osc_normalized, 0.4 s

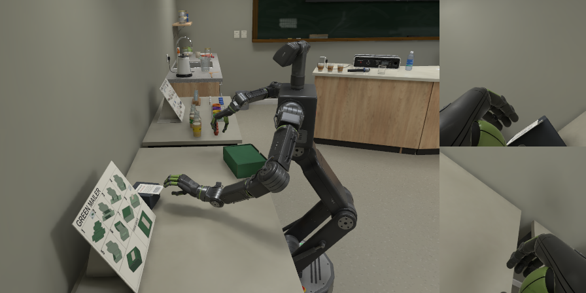R 451 -250 941, 12 2 -99, 98 14 13, 35, tips 15 22 124, 21 71 125, 4 72 125, -12 73 122, -27 74 110. L 523 378 886, 88 -9 -47, -47 5 -88, 34, tips 15 -22 124, 21 -72 125, 5 -72 125, -12 -73 122, -27 -75 109. Base. Camera 22 1600 1610, 21 -90 -38, -98 -22 -1

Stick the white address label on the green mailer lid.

[0.003, 0.000, -0.001, 0.000, 0.000, 0.000, 0.27, 0.000, 0.000, 0.000, 0.000, 0.000, 0.000, 0.000, 0.000, 0.000, 0.000, 0.000, 0.000, 0.000, 0.000, 0.000, 0.026, -0.004, -0.041, 0.000, 0.000, 0.000, 0.28, 0.000, 0.000, 0.000, 0.000, 0.000, 0.000, 0.000, 0.000, 0.000, 0.000, 0.000, 0.000, 0.000, 0.000, 0.000, 0.000, 0.000, 0.000]
